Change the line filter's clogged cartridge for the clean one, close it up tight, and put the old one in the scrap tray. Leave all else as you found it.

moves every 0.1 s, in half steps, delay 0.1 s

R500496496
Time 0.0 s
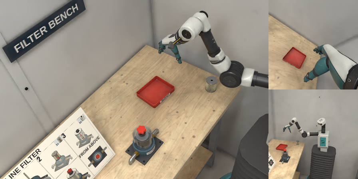C548 R510737507500600499429501571096t515488623i521606624m504606625r487607622l472604602e578750482

hold
Ri501500500r500489501l500498501
Ri502500500m501500500r500458494l502476507
Rm502500500r502437467l506446496
Rr503449447l507439468
Ri501500500r502476456l505461455
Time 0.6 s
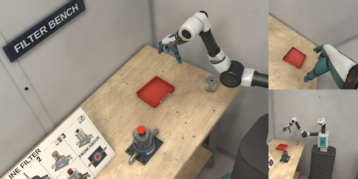C548 R510737507500600499429501571096t515488623i523605624m505606625r488551603l476563606e578750482

Rr501496479l501489465
Rl500501483
Rr500500498
R502494496r500501496l501500497
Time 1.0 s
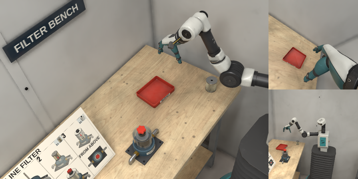C548 R510737507500600499429501571096t515488623i524605624m506606625r490539570l478539562e578750482

R502484496e502486500
R502468496502500500500r500500498e504470496
R502454494r500500499e506454494
R502448494e508446495
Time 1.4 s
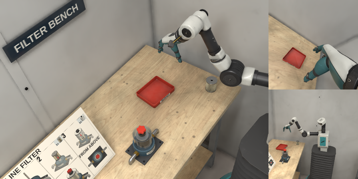C548 R510733507500600500429500571096t515488623i524605624m506606625r490540567l479539560e579745481

R500442494e508440497
R502440496502502500500e508438497
R504440494502502502500e506446494
R504438492502500502500e506446496
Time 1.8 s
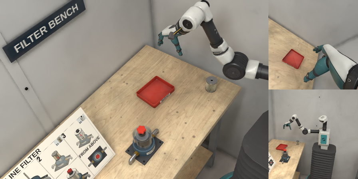C548 R511721506500600501430499571096t515488623i524605624m506606625r490540566l479539560e580732480

R504440492502500502500e504448496
R504442492502500502500e504450496
R504440492502500502500e504450496
R504442492e504450496
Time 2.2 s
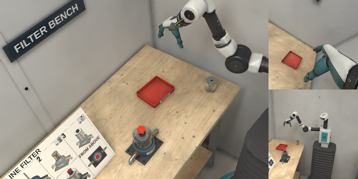C548 R512709505498600502429497571096t515488623i524605624m506606625r490540566l479539560e581721480

R504442492502500500500e504450496
R504442492e502450496
R504442492502500502500e502450498
R502450494e502458498
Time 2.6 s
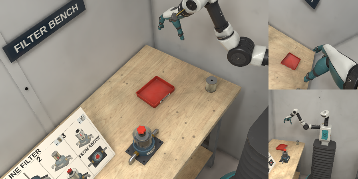C548 R512697504498600503429496571096t515488623i524605624m506606625r490540566l479539560e582710479

R502454496e502458498
R502458496e500460498
R500468496e498470498
R500482496
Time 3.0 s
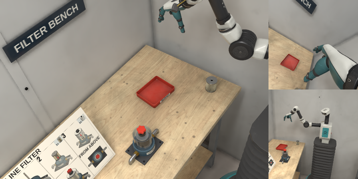C548 R513688504497600503430495571096t515488623i524605624m506606625r490540566l479539560e582703478

R500494496
hold
hold
hold
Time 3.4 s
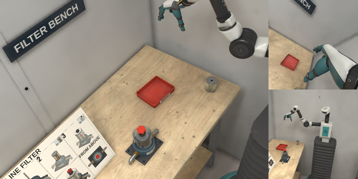C548 R513688504497600503430496571096t515488623i524605624m506606625r490540566l479539560e582703478

hold
hold
B499502507
B498505518
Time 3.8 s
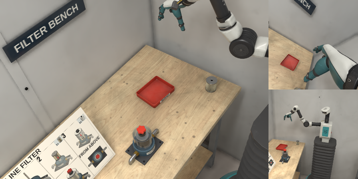C548 R512688503497600503429496570096t515488623i524605624m506606625r490540566l479539560e581702478

B496509531
B495512543
B494515553
B492518562
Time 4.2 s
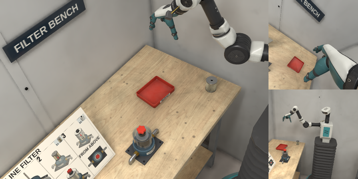C548 R499687483496600503421496561096t515488623i524605624m506606625r490540566l479539560e571702466

B491520569
B491520572
B490520575
B490520574
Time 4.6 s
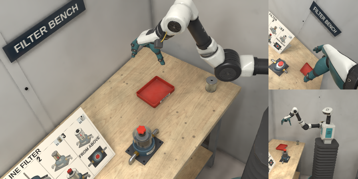C548 R484688444496600502409496542096t515488623i524605624m506606625r490540566l479539560e558702443

B491520572
B492519566
B492517559
B493514549
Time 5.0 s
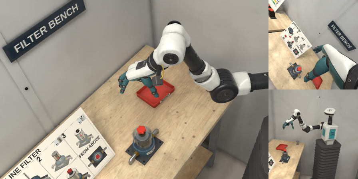C548 R477688404496600501403496523096t515488623i524605624m506606625r490540566l479539560e550702420

B495511538
B497507526
B499503513
hold
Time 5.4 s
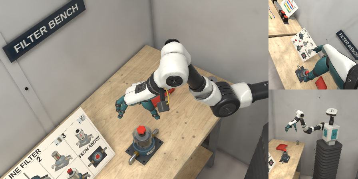C548 R477687388496600501401495514096t515488623i524605624m506606625r490540566l479539560e548702410

hold
hold
hold
hold
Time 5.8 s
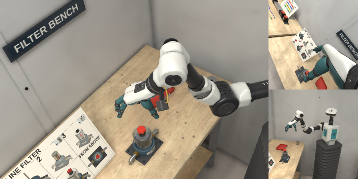C548 R477687389496600501401496515096t515488623i524605624m506606625r490540566l479539560e548702410

hold
hold
hold
R502498500t500501500i500499500m500499500
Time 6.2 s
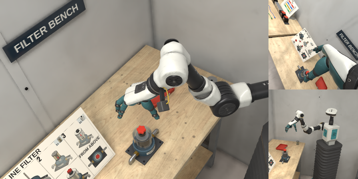C548 R477687389496600501401496515096t515488623i524605624m506606625r490540566l479539560e548702410

R496506504498508494500t500512501i500485501m500488500
R487518509499516490500i500485501
R477534519498524492500t500514501i500487500m500488500
R468552526500530498500t500512500i500496500m500488500
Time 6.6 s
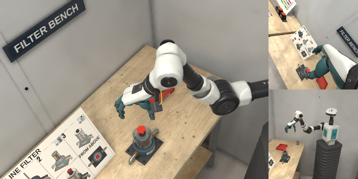C548 R474691391501600500403501524077t515500624i524590625m506594625r490540566l479539560e547701411

R458570535500532500500t500506500i500495500m500490500
R453582541500530500500t500506500i500495500m500495500
R453586547500524502500t500504500i500498500
R459588550500520502500t501516499i500494500m500494499r500500498l500500498
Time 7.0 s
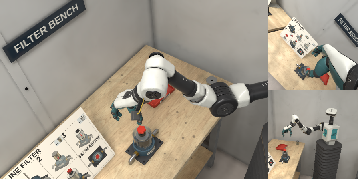C548 R464708400501600500410501544061t515509624i524585625m506585625r490540566l479539560e547708413

R473592552500518500500t500504500i500497500m500497500r500500499l500500499
R488594557502518500500t500497500i500499500m501500500
R505594556502516502500i500502500r500500501l500500501
R516590557500516502500
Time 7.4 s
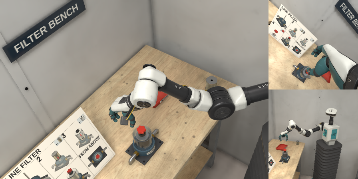C548 R460728411501600500416501555057t515511624i524583625m507584625r490540566l479539559e549721417

R531588556500518500500
R539582554500522500500
R539582551502526500500
R535578546502532500500
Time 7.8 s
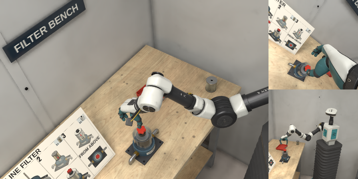C548 R467746423500600499425500567059t515510624i524584625m507584625r490540566l479539560e555739420

R530576538500534498500
R522570529500534498500
R513556517500526500500
R506540506502518500500
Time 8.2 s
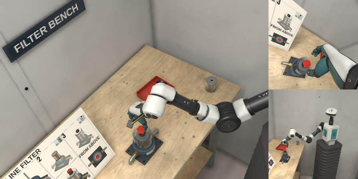C548 R471761430500600499442501582059t515510624i524584625m507584625r490540566l479539560e559747420

R504520498502510500500
hold
hold
hold
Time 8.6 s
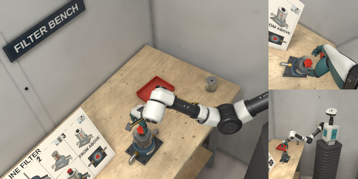C548 R471764430500600500446500584059t515510624i524584625m507584625r490540566l479539560e560747420

hold
hold
R502494498
R502492496
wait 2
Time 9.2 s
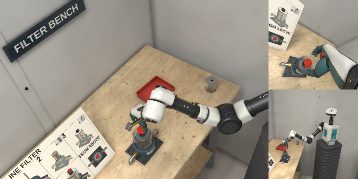C548 R471763430500600500446500584059t515510624i524584625m507584625r490540566l479539560e560747419

hold
R504518500
R504538500
R504546500
R500534500
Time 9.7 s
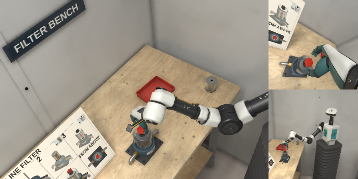C548 R472768430500600500446500584059t515510624i524584625m507584625r490540566l479539560e562750420

R502520498
R502504498
hold
hold
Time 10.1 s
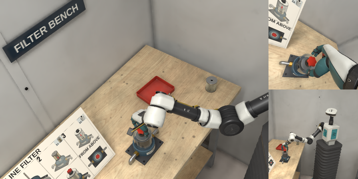C548 R472772431500600500446500584059t515510624i524584625m507584625r490540566l479539560e562751420

R501498522
R497500546
R493498552498500500500
R489494543t500502500
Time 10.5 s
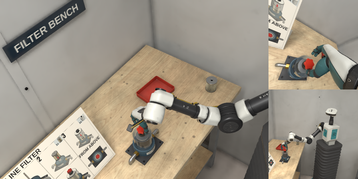C548 R471773437501600499446501584066t514503624i524584625m507584625r490540566l479539560e562751425

R482492533t501508500
R474492524t504512501
R467492508t508513501
R464494494t512512501
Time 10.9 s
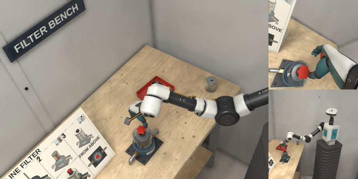C548 R467772444501600499445501584060t506509624i524584625m507584625r490540566l479539560e559746430

R467494478t513507501
R476496466t513500501
R492498461t509495501
R506496462t504493500
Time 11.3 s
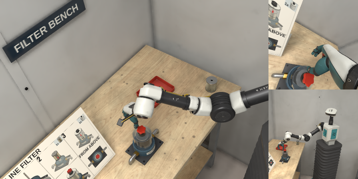C548 R461772439501600499446501584051t521518624i524584625m507584625r490540566l479539560e555741428

R520496471t500492500
R527498480t496492500
R533500490t495493500
R534498498t493493500
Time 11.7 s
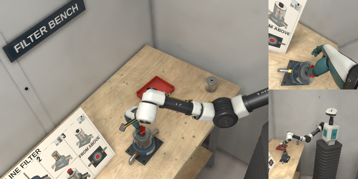C548 R465772435500600499446501584058t525511624i524584625m507584625r490540566l479539560e558745424

R531498512t491495500
R523496521t490500500
R512498531t489504500
R500498534t489508500
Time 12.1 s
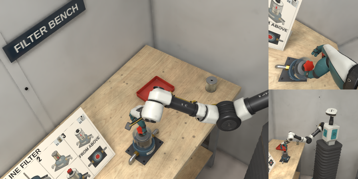C548 R470772437500600498446502584069t517499624i524584625m507584625r490540566l479539560e561750426

R488496533t492512500
R476496527t498513500
R469494512t504514500
R466494496t508511501
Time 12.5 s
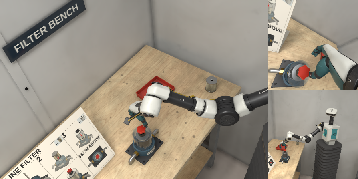C548 R467772443501600499446501584059t504510623i524584625m507584625r490540566l479539560e559746430

R471494480t510507501
R480496469t511501501
R492498463t511495501
R502498460t510490501
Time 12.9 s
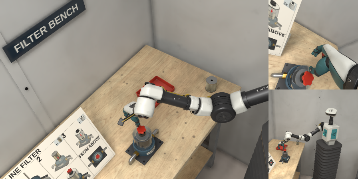C548 R462772440500600499446501584045t514524623i524584625m507584625r490540566l479539560e556741428

R516500465t506486502
R528500472t501483501
R537500484t496484501
R538498498t494487500
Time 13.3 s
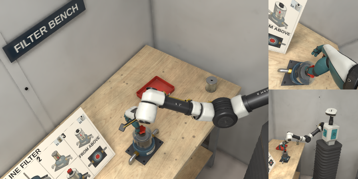C548 R466772434500600499446501584059t524510624i524584625m507584625r490540566l479539560e558746424

R531498514t493492500
R523496523t492498500
R508496529t492503500
R498496528t494506500
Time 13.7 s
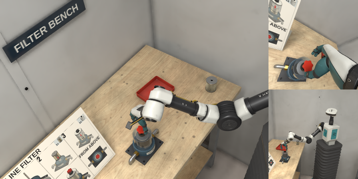C548 R471772438500600499446501584071t516498624i524584625m507584625r490540566l479539560e561750426

R486496525t496510500
R477496521t500512500
R467496510t504513501
R464496496t508512501
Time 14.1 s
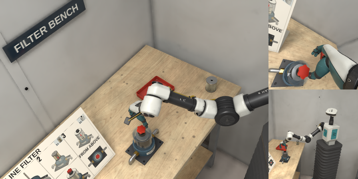C548 R467772443501600499445501584063t504506623i524584625m507584625r490540566l479539560e559746430

R467494480t512509501
R476496468t513503501
R490496459t512497501
R505498456t509491501
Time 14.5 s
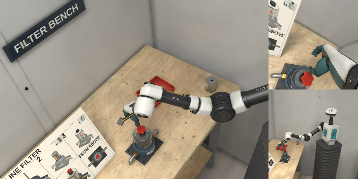C548 R462771440501600499446501584047t516522623i524584625m507584625r490540566l479539560e555741428

R518498463t505488501
R528500474t500486501
R533500488t496486501
R534500498t494488500
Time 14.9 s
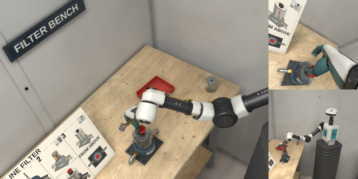C548 R466771435500600499446501584058t524511625i524584625m507584625r490540566l479539560e558745424

R524498501t493492500
Rt492498500
Rt491503500
Rt492506500
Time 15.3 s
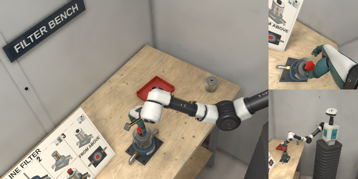C548 R469772435500600499446501584068t518501624i524584625m507584625r490540566l479539560e560748424

Rt493508500
Rt495509500
Rt496511500
R502496500t498512500
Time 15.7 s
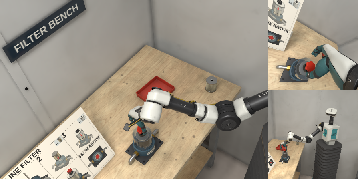C548 R469772435500600499446501584067t513502624i524584625m507584625r490540566l479539560e560748424

Rt498513499
Rt499513499
R502496506t500514499
R507496514t500514500
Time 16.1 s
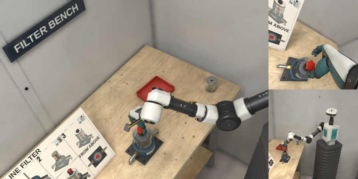C548 R469772435501600499446502584064t513505624i524584625m507584625r490540566l479539560e560748424

R510494527t500515500
R506494534t501516500
R496494536t502518500
R482494531t506518500
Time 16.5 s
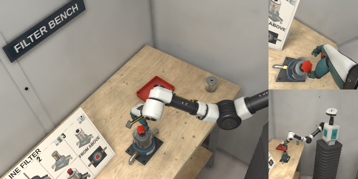C548 R471772440501600499446501584060t508509624i524584625m507584625r490540566l479539560e561750428

R471494518t509514500
R466494500t509507500
R471496486t506500500
R477496477t504495501
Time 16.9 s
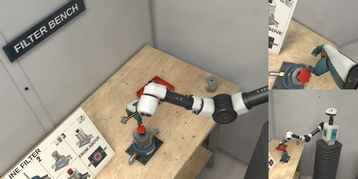C548 R464772443501600499446501584045t516524623i524584625m507584625r490540566l479539560e557743430

R488496471t503491501
R498496468t501489501
R508498466t499487501
R518498471t496485501
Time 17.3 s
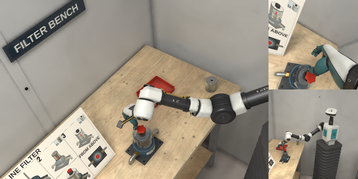C548 R462771437500600499446501584048t522520624i524584625m507584625r490540566l479539560e556741426

R527498478t494484500
R535500488t492487500
R536498500t492491499
R531498516t492496499
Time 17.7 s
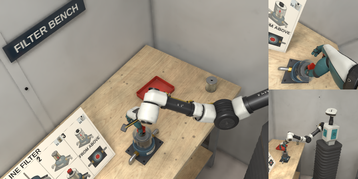C548 R468771434500600499446501584066t517503624i524584625m507584625r490540566l479539560e559747424

R520498525t494501499
R508498529t496504500
R496496530t498506500
R484494527t500508500
